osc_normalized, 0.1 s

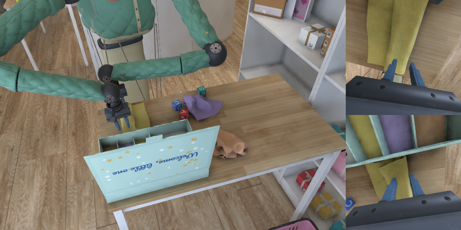R 557 -211 53, 2 11 -99, -15 -98 -11, 34. L 416 -184 55, 2 11 -99, -15 -98 -11, 34. Base. Camera 1491 -339 962, -67 28 -68, 42 91 -4

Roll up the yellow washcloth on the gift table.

[0.014, 0.077, -0.011, -0.047, 0.012, -0.001, 0.25, 0.013, 0.075, -0.013, -0.043, 0.004, -0.001, 0.28, 0.000, 0.000, -0.001]
